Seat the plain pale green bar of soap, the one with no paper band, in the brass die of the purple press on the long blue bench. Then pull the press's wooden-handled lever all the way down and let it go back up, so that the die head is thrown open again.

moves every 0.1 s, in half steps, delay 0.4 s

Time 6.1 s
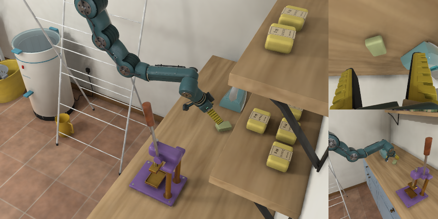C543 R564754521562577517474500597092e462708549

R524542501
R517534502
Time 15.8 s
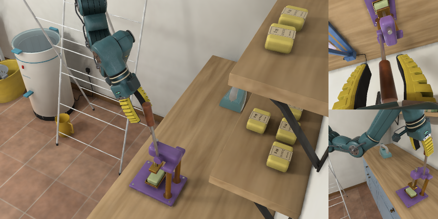C543 R485678437545586476547499588053e450678507

R500500500500502500490
hold
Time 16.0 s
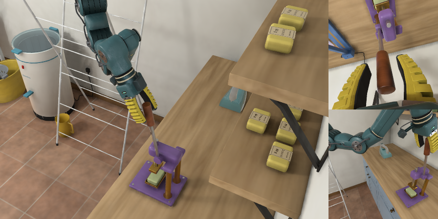C543 R489676434545587477546499589053e453674505

Re496492510
R500500500500500500460
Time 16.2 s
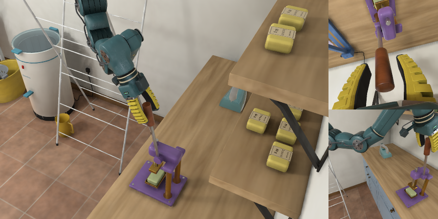C543 R490676434544587477546500589053e453673505

R500500500500500500460
R500500500500500500463
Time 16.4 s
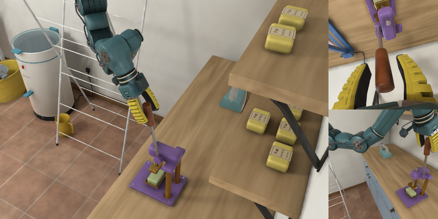C543 R490676434544587477547500588053e453674505

hold
hold
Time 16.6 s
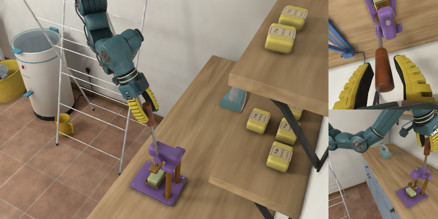C543 R490676434544587477547500588044e453673505

hold
hold
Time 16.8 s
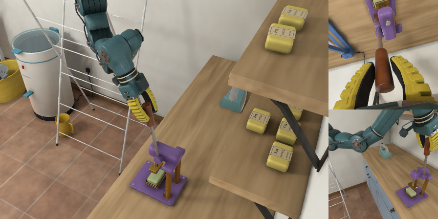C543 R490676434544587477547500588026e453673505

R478510512497500497500
R454520526496500493500
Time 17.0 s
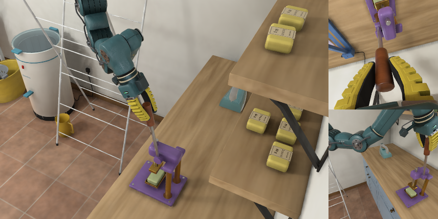C543 R490676434544587477547500588023e453673505

R433534536497500492500e452554537
R425544539497500492500e445558547
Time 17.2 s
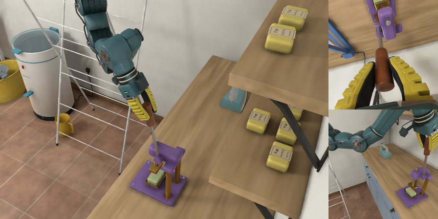C543 R490676434544587477547500588022e453673505

R425556539495500490500e444562554
R429564538495498490500
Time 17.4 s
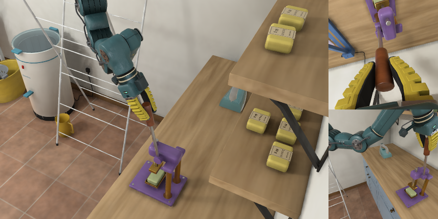C543 R490676434544586476547500588022e452674506

R435570535495498490500
R443576532495500490500
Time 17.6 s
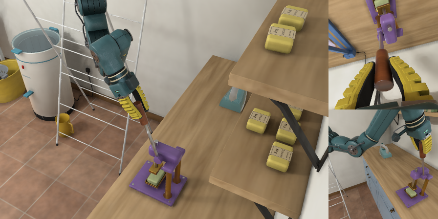C543 R481679438548584474547500588022e447680510

R450584527495500490500
R457588526495500490500
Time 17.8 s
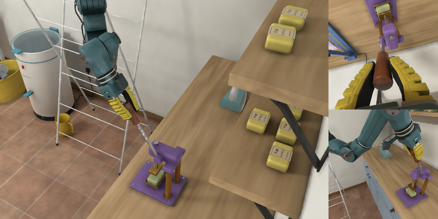C543 R473684443551581472547500588022e440687516

R465586520494500492500
R475578515496500493500
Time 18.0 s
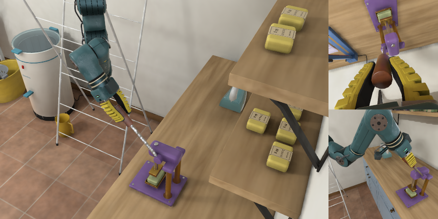C543 R466691446555579471547500588022e435693522

R485568510497500494500
R490558507498500496500
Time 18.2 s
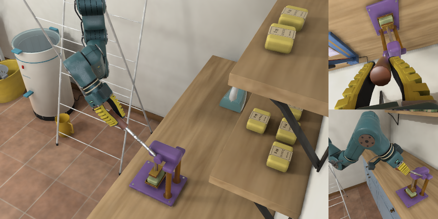C543 R461700449557576470547500588022e431699529

R495546506
R496534504500500500500
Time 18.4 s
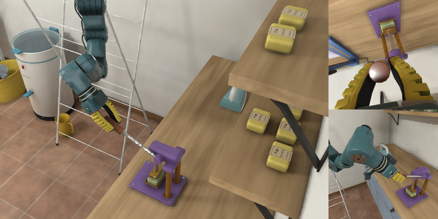C543 R457709451561573467547500588023e429703536

R497520503
hold
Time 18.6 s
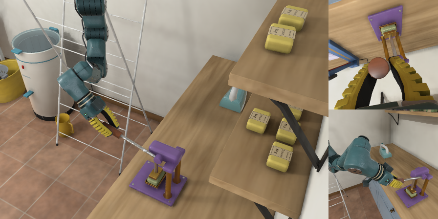C543 R455716452563570466547500588023e427706541

R499516504
hold
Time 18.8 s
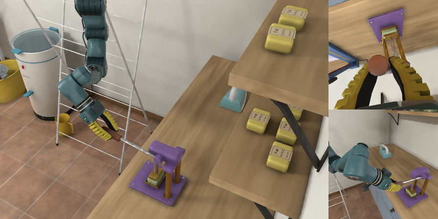C543 R454720453564569466547500588023e427707543

R499510504
R501486501506500505500
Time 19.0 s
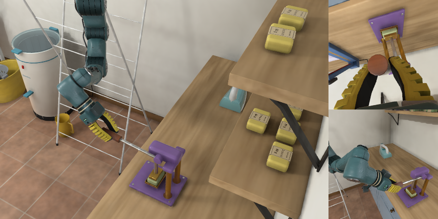C543 R454721453565568465547501588023e427708544

R507456498506500508500
R517424494505500510500
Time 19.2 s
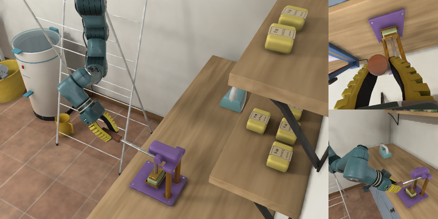C543 R454721453564568465547501588023e427708544

R528406488505500510500
R539404482506500511500
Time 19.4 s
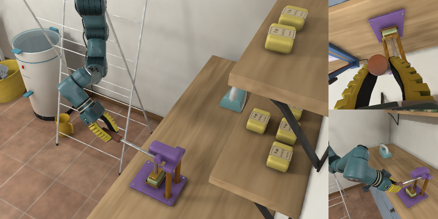C543 R454721453564568465547501588023e427708544

R547410476506500511500
R557416471505500510500
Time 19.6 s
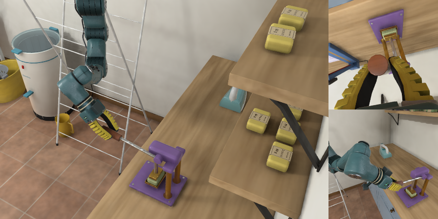C543 R454719453563570467547500588023e428706541

R565424468505500510500
R574432462505500510500
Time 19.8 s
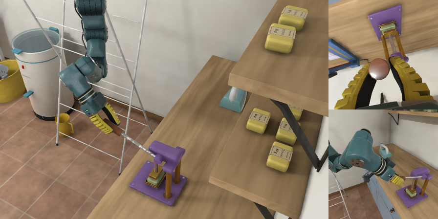C543 R457707451559574468547500588023e429703535

R579440459505500510500
R578454461505500510500
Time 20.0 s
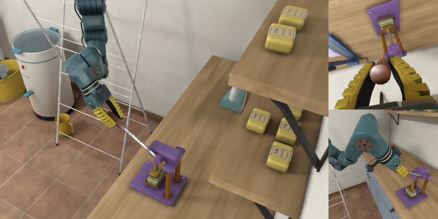C543 R462697449556578470547500588023e432697527

R572466464504500507500
R557478471503500506500
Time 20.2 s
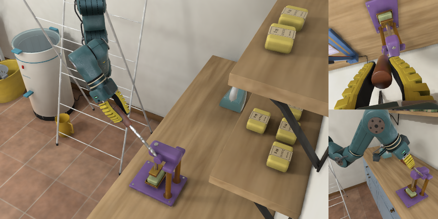C543 R468689445552580472547500588022e437691520

R542486479
R522492491
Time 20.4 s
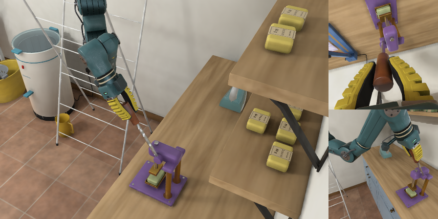C543 R476682441549583474547500588021e443683513

R508496497
hold
